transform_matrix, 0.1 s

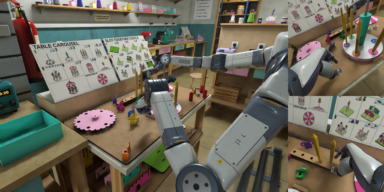R 784 -90 92, -1 48 -88, 100 1 0, 16, tips 15 25 124, 16 68 126, 7 43 74, -10 40 66, -21 39 59. L 504 188 88, -6 -36 -93, -98 18 0, 11, tips 15 -28 125, 15 -65 126, 6 -43 74, -10 -40 66, -22 -39 59. Base. Camera 106 754 471, 57 -72 -39, -78 -62 0
right matrix: -0.003 1.000 -0.005 0.784 0.880 0.005 0.475 -0.090 0.475 -0.003 -0.880 0.092; gripper: 0.016; thumb: 0.015 0.025 0.124; index: 0.016 0.068 0.126; middle: 0.007 0.043 0.074; ring: -0.010 0.040 0.066; little: -0.021 0.039 0.059
left matrix: -0.171 -0.983 -0.065 0.504 -0.913 0.183 -0.364 0.188 0.370 -0.003 -0.929 0.088; gripper: 0.011; thumb: 0.015 -0.028 0.125; index: 0.015 -0.065 0.126; middle: 0.006 -0.043 0.074; ring: -0.010 -0.040 0.066; little: -0.022 -0.039 0.059
base: 0.000 0.000 0.000

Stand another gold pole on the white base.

right matrix: -0.003 1.000 -0.004 0.783 0.880 0.004 0.475 -0.081 0.475 -0.002 -0.880 0.085; index: 0.015 0.068 0.126; middle: 0.007 0.043 0.073; little: -0.022 0.039 0.060
left matrix: -0.171 -0.983 -0.064 0.504 -0.913 0.183 -0.365 0.188 0.370 -0.004 -0.929 0.088; middle: 0.006 -0.043 0.075; little: -0.021 -0.039 0.059
